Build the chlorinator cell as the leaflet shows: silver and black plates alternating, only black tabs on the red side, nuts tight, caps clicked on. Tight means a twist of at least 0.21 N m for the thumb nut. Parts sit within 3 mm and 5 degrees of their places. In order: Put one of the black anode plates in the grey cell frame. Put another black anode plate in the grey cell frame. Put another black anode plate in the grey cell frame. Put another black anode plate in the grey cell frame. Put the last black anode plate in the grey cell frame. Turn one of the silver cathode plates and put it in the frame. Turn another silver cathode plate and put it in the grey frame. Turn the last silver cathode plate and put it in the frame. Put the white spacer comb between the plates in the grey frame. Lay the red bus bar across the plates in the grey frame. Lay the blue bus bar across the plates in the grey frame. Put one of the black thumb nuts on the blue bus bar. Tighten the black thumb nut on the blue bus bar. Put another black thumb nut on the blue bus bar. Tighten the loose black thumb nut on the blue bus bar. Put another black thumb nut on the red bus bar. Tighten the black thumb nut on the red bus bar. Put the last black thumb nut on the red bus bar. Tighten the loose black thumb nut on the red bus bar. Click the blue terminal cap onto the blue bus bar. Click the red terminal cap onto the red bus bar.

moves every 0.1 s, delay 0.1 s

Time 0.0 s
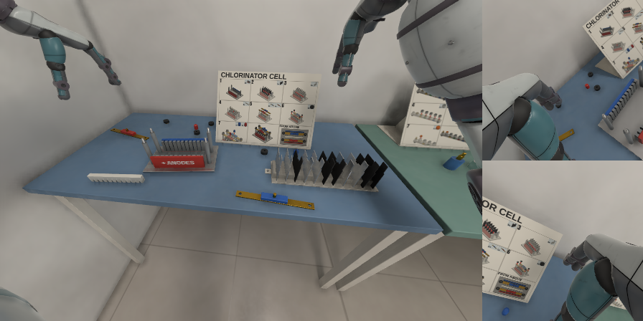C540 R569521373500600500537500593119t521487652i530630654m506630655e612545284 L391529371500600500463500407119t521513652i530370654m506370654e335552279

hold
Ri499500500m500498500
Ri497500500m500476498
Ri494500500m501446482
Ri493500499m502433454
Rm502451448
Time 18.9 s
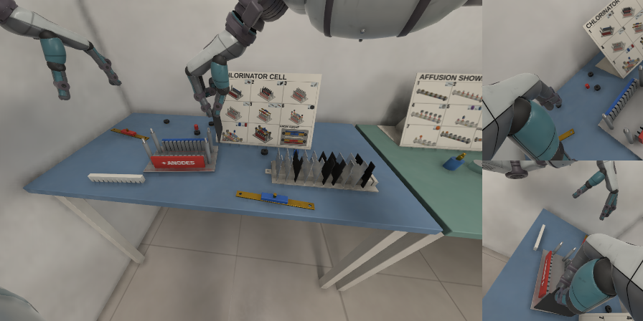C540 R480538350501600500403501525000t521551652i525566654m508556579e598483281 L391529372500600500463500407119t521513652i530370654m506370654e336552279

hold
hold
R492500503500500501500 L496505496500502500500t500497501i500503501m500503500
R483500505 L491510492500504500500t500494501i500507501m500507500
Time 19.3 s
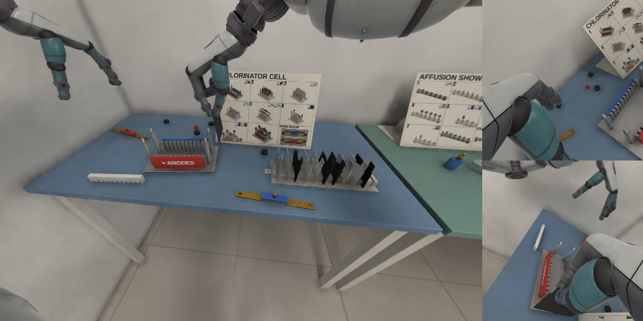C540 R480538350500600501403500525000t521551652i525566654m508556579e598483281 L391529372500600500463500407119t521513652i530370654m506370654e336552279

R472501508501500502500e480499511 L483517487500506500500t500490501i500510501m500510500
R465500509502500503500 L478522484500508500500t500489500i500510500m500511500e506536492
R463499511502499503500 L476524481499509500500t500490500i500509500m500511500e502531485
R464500510502499503500 L477522480499509500500t500490500i500510500m500511500e497522478
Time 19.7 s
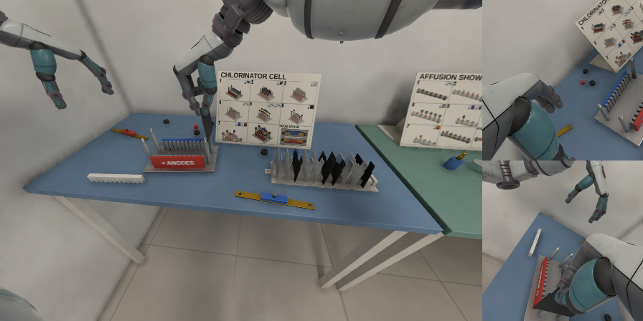C540 R470538353498600501403497525000t521551652i525566654m508556579e591483285 L385535367500600501456501410102t522503653i530381655m506380654e338565278

R465500511502500503500 L478522481499509500500t500490500i500510500m500511500e494516473
R465500510502500504500 L479521482500509500500t500489500i500510500m500511500e494513472
R465501511502499504500 L482518484500508501500t500488500i500510500m500511500
R465502512502499503500e473506512 L487513488499505501500t500489500i500511500m500511500e497507485
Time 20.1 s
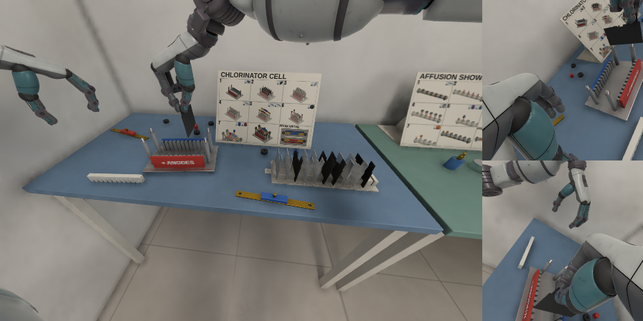C540 R455538357493600503403493524000t521551652i525566654m508556579e580485291 L376544359501600501444501417077t522491653i530394655m506394654e336573267

R465503511502500503500 L494507495499503500500t500490500i500510500m500505500
R465505509502500503500e475518514 Lt500498500i500504500m500505500
R467512507502500503500 Lt500498500i500503500m500504500
R470521506 Lt500502500m500501500
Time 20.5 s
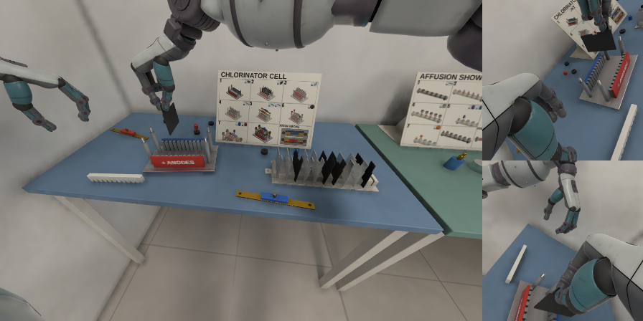C540 R441539362489599505403488523000t521551652i525566654m508556579e569489297 L372547356500600500440501420055t522479653i530405655m506403655e336575264

R474526504 L500499500t500495499i500506499m500501499
R477530500e484520510 Lt500499500i500501500m500501500
R482526499t509530486i506470485e489524509 Lt500499500i500501500m500501500
R487518500501500501500 Lt500500501i500498500e499498498
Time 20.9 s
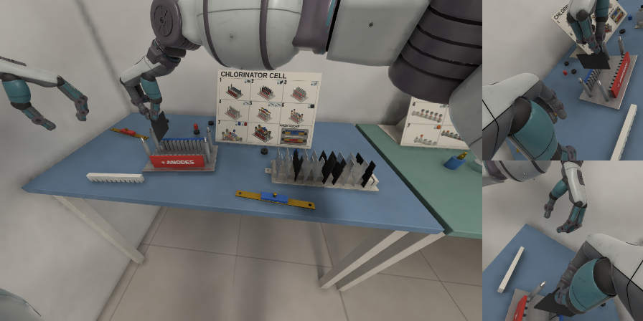C540 R429549363488599506404487523000t521551652i525566654m508556579e560497302 L372547356500600500440500420050t522478653i530409654m506406654e336575264

R494510500e497510503 Lt500499500
R498500500
hold
hold
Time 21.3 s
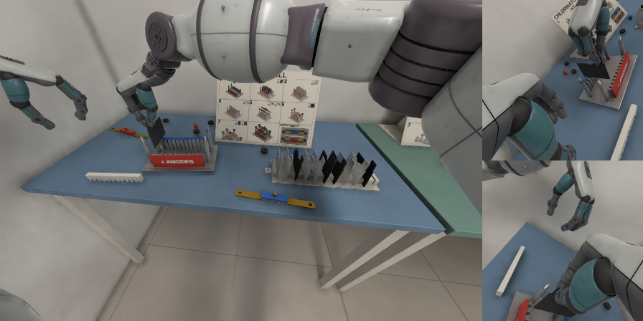C540 R426553363488599506404486523000t521551652i525566654m508556579e558501303 L372546355500600500440500420050t522477653i530407654m506407654e335573263

hold
hold
R500502500
R501503500
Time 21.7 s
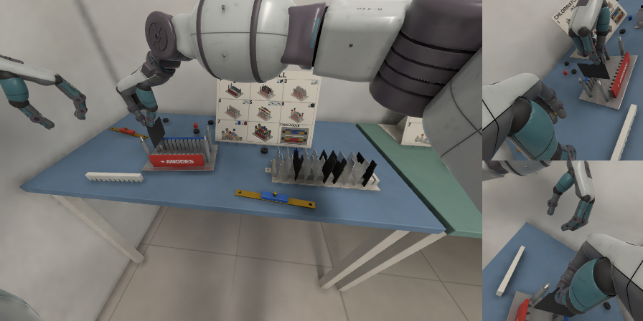C540 R426552363487599507404486523000t521551652i525566654m508556579e558501303 L372546355500600500440500420050t522477653i530407654m506407654e335573263

R501505500500499500500
R501507499
R501508499501499501500
R502508499
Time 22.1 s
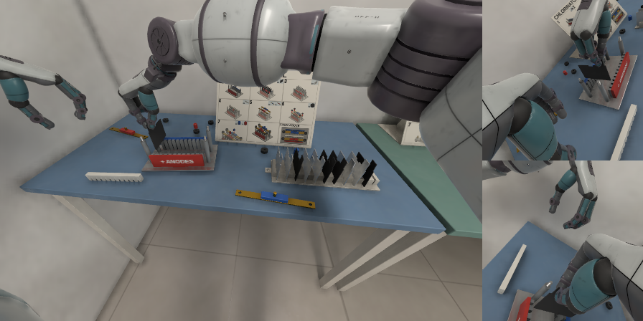C540 R426555363487599506403486522000t521551652i525566654m508556579e558503303 L372546355500600500440500420050t522477653i530407654m506407654e335573263

R502506499
R501505499
hold
hold
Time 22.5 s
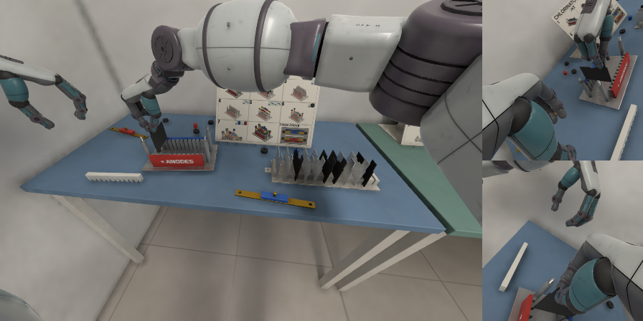C540 R427557363486599507404485522000t521551652i525566654m508556579e560504303 L372546355500600500440500420050t522477653i530407654m506407654e335573263

hold
R500500499
R500501499
R500502500
R500503500
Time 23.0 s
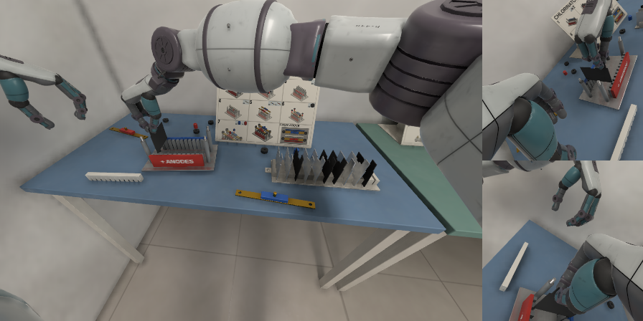C540 R426558362487599507404485522000t521551652i525566654m508556579e560504303 L372546355500600500440500420050t522477653i530407654m506407654e335573263

R500504500
R500505499
R500505499
R500505499
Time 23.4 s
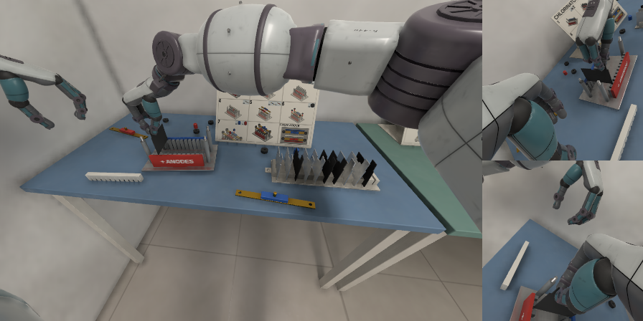C540 R426560362487599507403485522000t521551652i525566654m508556579e560505304 L372546355500600500440500420050t522477653i530407654m506407654e335573263

R500505500e501507501
R500505500 Le500500500
R500506499e502513502
R499501499t510531486
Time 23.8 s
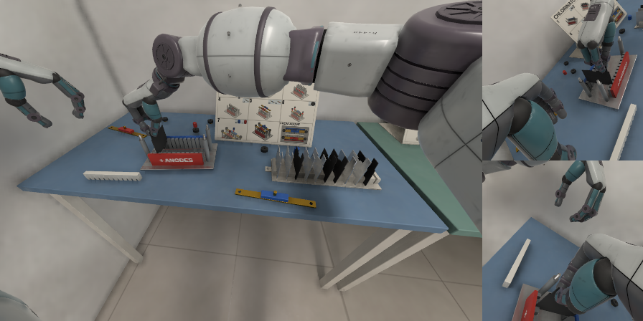C540 R426561362487599507403485522000t521551652i525566654m508556579e560507303 L372545355500600500440500420050t522477653i530407654m506407654e335574263

R500507498
hold
hold
hold
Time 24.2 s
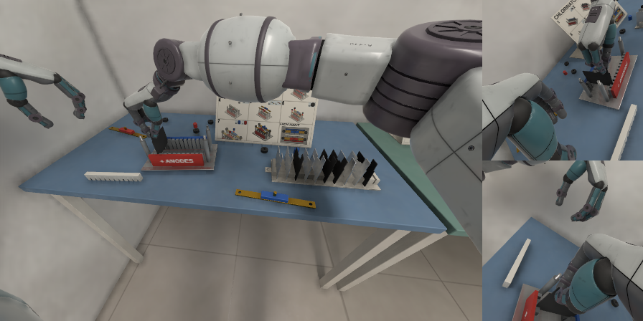C540 R426562362487599507404485522000t521551653i525566654m508556579e561509304 L372545355500600500440500420050t522477653i530407654m506407654e335573263

hold
R500502500
R500505500
R500506500
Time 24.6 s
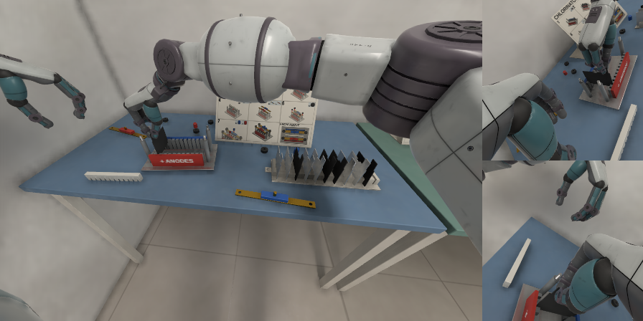C540 R426563362487599507404485522000t521551653i525566654m508556579e561510304 L372545355500600500440500420050t522477653i530407654m506407654e335573263

R501505500
R501505500
R501505500
R500505500
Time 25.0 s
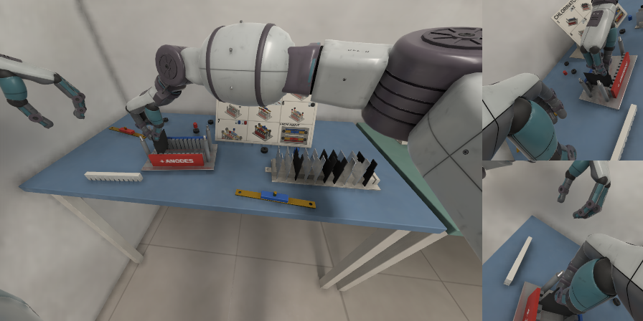C540 R426565362487599507404485522000t521551653i525566654m508556579e561511305 L372545355500600500440500420050t522477653i530407654m506407654e335573263

R499505500
R499506500
R500506500
R501506500
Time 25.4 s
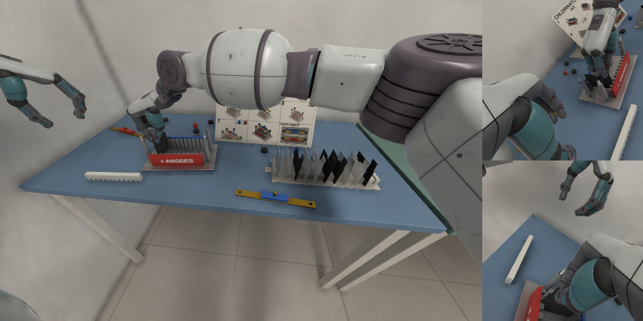C540 R426567362487599507404485522000t521551653i525566654m508556579e561512305 L372545355500600500440500420050t522477653i530407654m506407654e335573263

R501505500
hold
hold
R500500500
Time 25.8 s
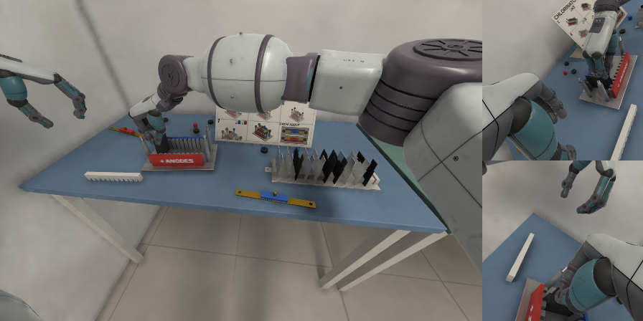C540 R427569362486599507404485522000t521551653i525566654m508556579e561514305 L372545355500600500440500420050t522477653i530407654m506407654e335573263

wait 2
R500500500
R500501500
R500502500
R500503500
R500503500
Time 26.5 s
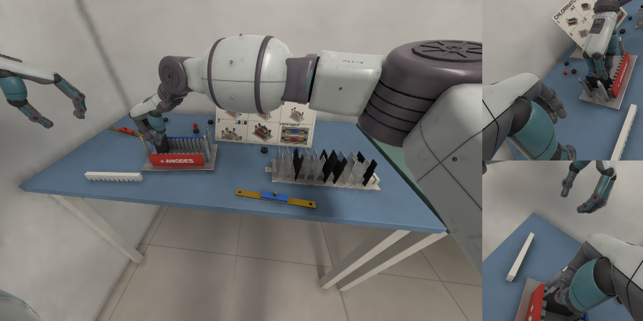C540 R426570362486599507404485522000t521551653i525566654m508556579e561514305 L372545355500600500440500420050t522477653i530407654m506407654e335573263

R500503500
R500500500
hold
hold
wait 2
